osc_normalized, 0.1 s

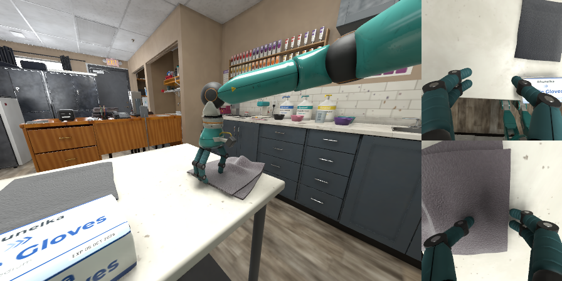R 488 -327 873, 0 2 -100, -8 100 2, 62, tips 0 -40 146, 12 39 147, -12 39 147. L 499 291 1116, 29 0 -96, 1 -100 0, 70, tips 0 44 146, 12 -42 147, -12 -43 147. Head -40 14. Camera 179 -60 1083, 74 -63 -25, -65 -76 0

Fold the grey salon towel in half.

[0.001, 0.016, -0.001, 0.000, 0.000, 0.000, 0.01, 0.000, 0.000, 0.000, 0.000, 0.000, 0.000, 0.000, 0.000, 0.000, 0.000, 0.000, 0.000, 0.000, 0.000, 0.000, -0.10, 0.000, 0.000, 0.000, 0.000, 0.000, 0.000, 0.000, 0.000, 0.000, 0.000, 0.000]
